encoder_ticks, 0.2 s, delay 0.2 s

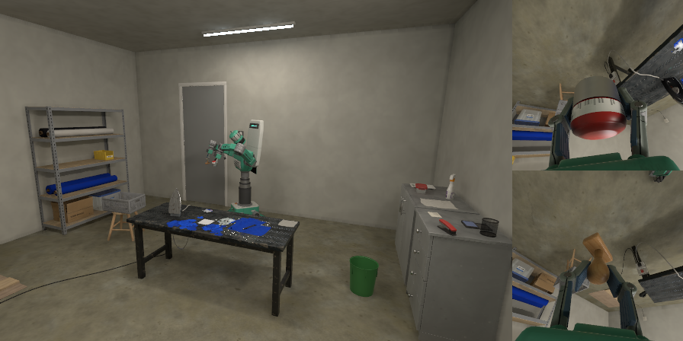R joints 110 46 98 123 94 97 -103, 438 -211 971, 34 -1 -94, 0 100 -1, 26. L joints 133 45 72 127 97 79 -101, 439 211 972, 43 0 -90, -1 100 -1, 60. Torso joints 153. Base. Camera 1080 3267 1512, -35 -92 -19, -94 35 1
3294,2573,3167,3451,3115,3152,880,26,3559,2565,2870,3489,3150,2943,900,60,153,0,0,2048

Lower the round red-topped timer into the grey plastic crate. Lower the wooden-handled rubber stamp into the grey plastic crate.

3294,2573,3167,3451,3116,3153,881,0,3559,2566,2871,3489,3151,2944,899,50,153,85,-71,2067
